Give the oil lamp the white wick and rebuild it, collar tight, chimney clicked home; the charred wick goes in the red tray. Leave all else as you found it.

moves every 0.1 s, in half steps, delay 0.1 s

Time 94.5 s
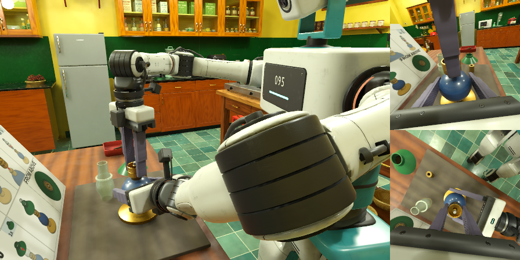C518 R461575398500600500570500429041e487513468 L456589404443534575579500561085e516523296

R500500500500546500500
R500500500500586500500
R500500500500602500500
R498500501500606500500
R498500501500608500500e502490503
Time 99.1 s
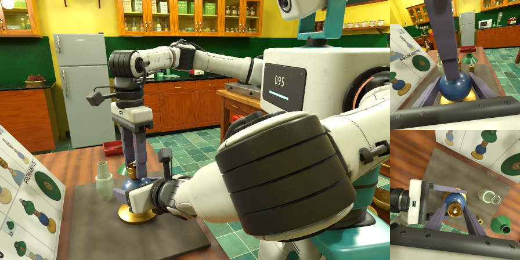C518 R461576398500600500429500571053e488507468 L456589404443534575579500561085e516523296

R500500500500394500500
R500500500500394500500
R500500500500392500500
R500500500500392500500
R500500500500394500500e500500500
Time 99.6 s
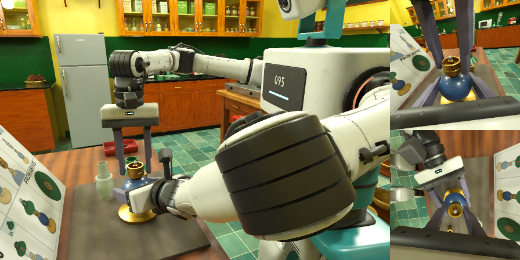C518 R461576398500600500403500477053e488510468 L456589404443534575579500561085e516523296

R500500500500394500500
R500500500500394500500
R500502500500394500500
R498500501500400500500
R500500500500438500500
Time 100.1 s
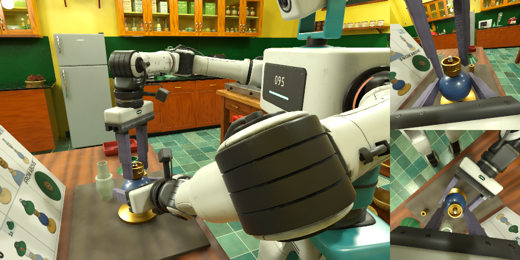C518 R461576398500600500468500405053e488511468 L456589404443534575579500561085e516523296

R500500500
hold
R500500500500500500476
hold
hold
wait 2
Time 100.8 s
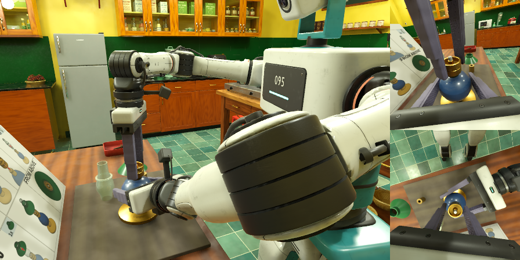C518 R460576398500600500496500400053e487512468 L456589404443534575579500561085e516523296

hold
R501500502500508500500
R501500502500544500500
R501500502500584500500
R501500502502602499500
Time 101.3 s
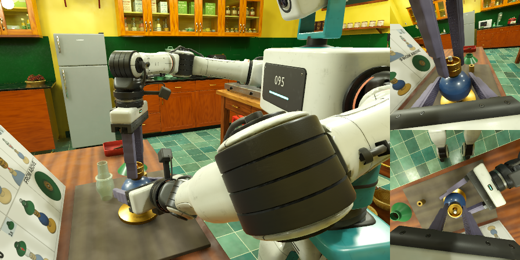C518 R460576398500600500473500404041e487511468 L456589404443534575579500561085e516523296

R501500502502604499500
R501500502500604500500e502486499
R501500502500604500500
R501500502500604500500
R501500502500604500500
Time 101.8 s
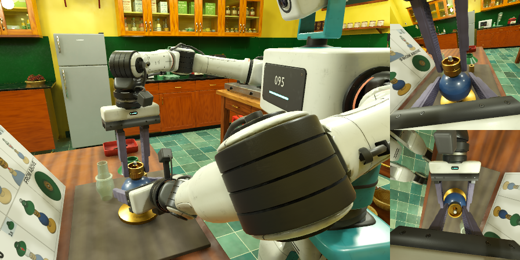C518 R460576398500600500405500470041e488509468 L456589404443534575579500561085e516523296

R501500502500606500500
R501500502500606500500
R501500502500604500500
R501500502500604500500
R501500502500604500500e502486496
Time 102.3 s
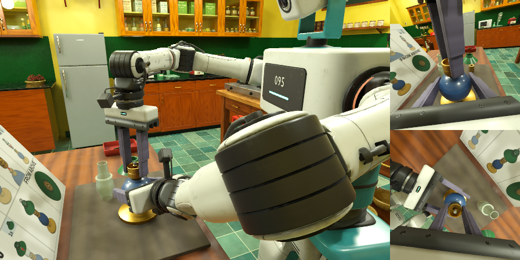C518 R460576398500600500417500556041e488507468 L456589404443534575579500561085e516523296

R501500502500604500500
R501500502500604500500
R501500502499604498500
R501500502499604498500
R500500500500604500500
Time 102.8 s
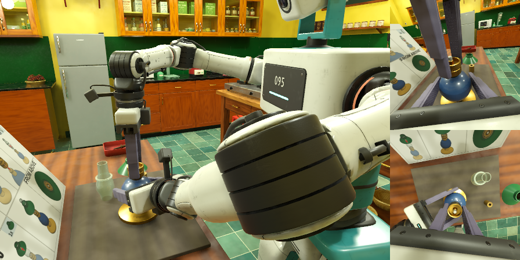C518 R460576398500600500502500600041e489505468 L456589404443534575579500561085e516523296

R500500500500594500500
R501500502500580500500e503484498
R501500502500562500500
R501500502500546500500
R501500502500526500500
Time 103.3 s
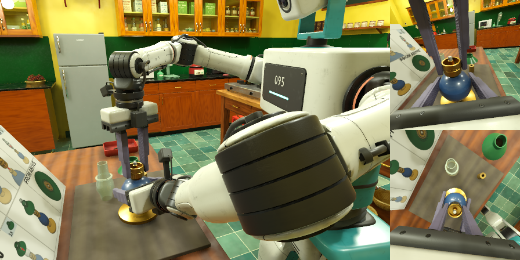C518 R461576398500600500574500568041e489501467 L456589404443534575580500561085e516523296

hold
hold
R500500503500546500500
R500500503500584500500
R501500502502562499500
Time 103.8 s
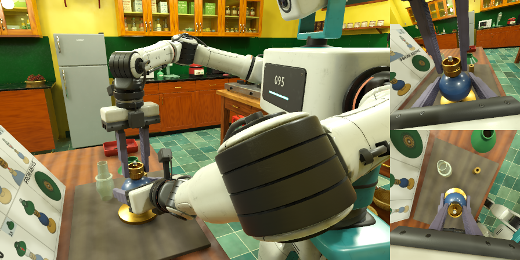C518 R460576398500600500592500539041e490500467 L456589404443534575580500560085e516523296

hold
R500500500500506500500
hold
R500500500500502500517
hold
hold
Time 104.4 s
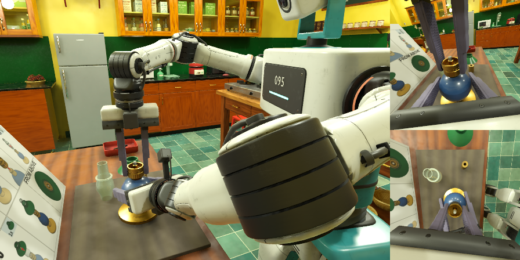C518 R460576398500600500597500522041e490500466 L456589404444534575580500560085e516523296

hold
hold
hold
R500496500500498500500
R500486500500484500500
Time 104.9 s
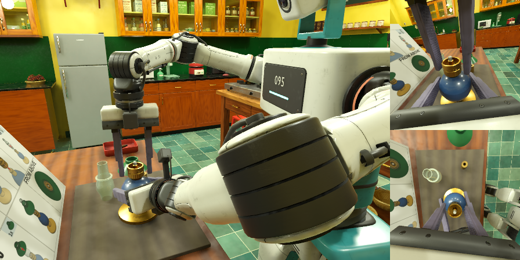C518 R460576398500600500598500522058e490500466 L456589404444534575580500560085e516523296

R500474500500470500500
R500456500500462500500
R498442501500462500516
R486446508500462500500
R471460518500462500500
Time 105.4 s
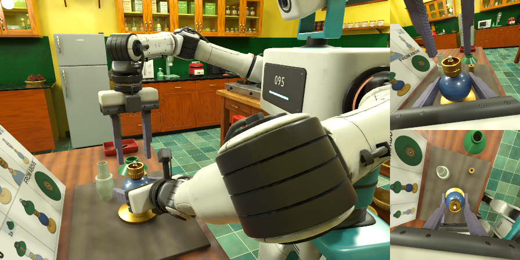C518 R459564399500600500585500553059e491496467 L456589404444534575580500560085e516523296

R449482532500462500500
R432500542500462500500
R424518548500462500500
R424528548500460500500
R433536541501460502500
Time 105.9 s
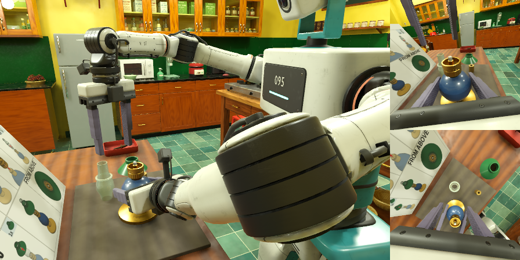C518 R443564409501600500563500578074e490499467 L456589404443534575580500560085e516523296

R446540531500462503500
R465534520500462503500
R481526512501464502500
R492514503501478502500
hold
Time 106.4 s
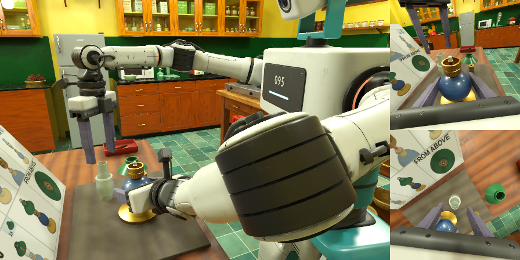C518 R433573415501600500533500595074e488507466 L456589404443534575580500560085e516523296

R500500500
R500500500
R500502500
R500516500
R500534500
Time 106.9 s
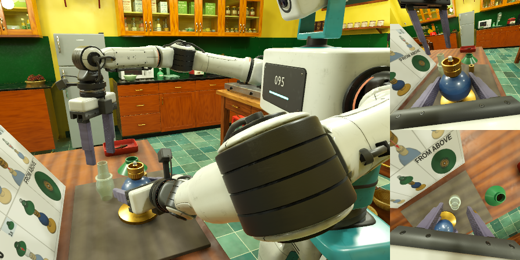C518 R433573415500600500532500595074e488507466 L456589404443534575580500560085e516523296

R500558500
R500578500
R500586500
R500578500
R502558499
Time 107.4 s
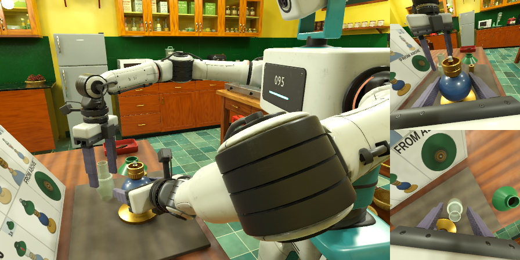C518 R433592415500600500532499595074e487515466 L456589404443534575580500560085e516523296

R500538500
R500518500
hold
R500500500
R500500500500500500464
hold
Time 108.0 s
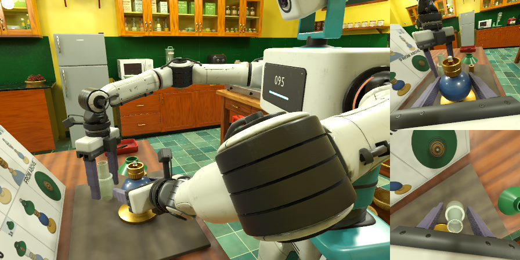C518 R433599415500600500532500595074e487520466 L456589404443534575580500560085e516523296

hold
hold
hold
hold
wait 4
R500490500
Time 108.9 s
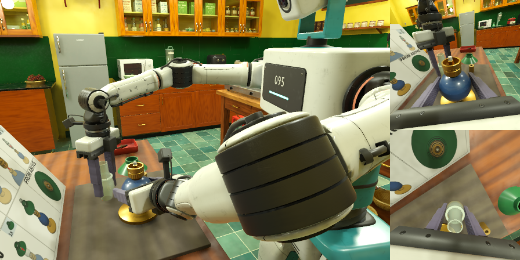C518 R433599415500600500532500595050e487520466 L456589404443534575580500560085e516523296

R500480500
R500468500
R500460500
R500462500
R500472500
